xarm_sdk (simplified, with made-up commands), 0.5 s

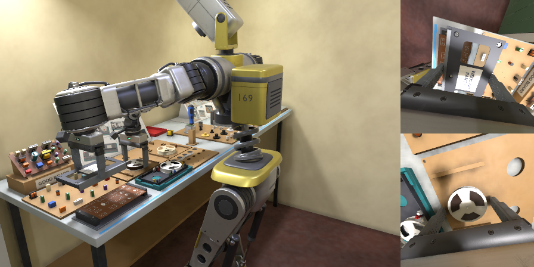R 429 61 833, 0 0 -100, 100 0 0, 102. L 326 353 931, 0 0 -100, 100 0 0, 101. Base. Camera -421 881 1304, 52 -80 -30, -84 -54 -2
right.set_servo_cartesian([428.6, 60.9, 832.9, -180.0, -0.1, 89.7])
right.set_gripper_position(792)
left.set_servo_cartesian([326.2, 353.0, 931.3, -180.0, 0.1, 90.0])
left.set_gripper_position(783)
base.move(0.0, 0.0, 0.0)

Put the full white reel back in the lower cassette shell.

right.set_servo_cartesian([428.8, 61.2, 832.8, -180.0, -0.1, 89.7])
right.set_gripper_position(612)
left.set_servo_cartesian([326.1, 353.0, 931.5, -180.0, 0.1, 90.0])
left.set_gripper_position(734)
